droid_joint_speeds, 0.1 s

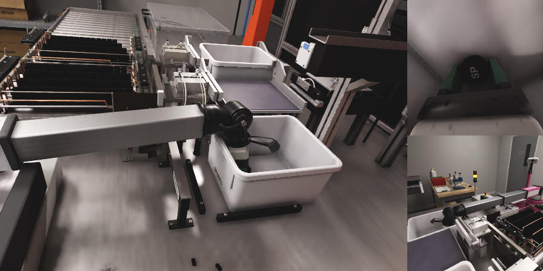R joints 85 93 388 382 -7 -78 -152, 46 -1352 22, -9 -26 -96, -93 38 -1, 55. Camera -502 -1025 537, 79 -27 -55, -24 -96 13

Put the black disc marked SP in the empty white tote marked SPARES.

[0.00, 0.00, 0.000, 0.000, 0.00, 0.00, 0.00, 0.22]
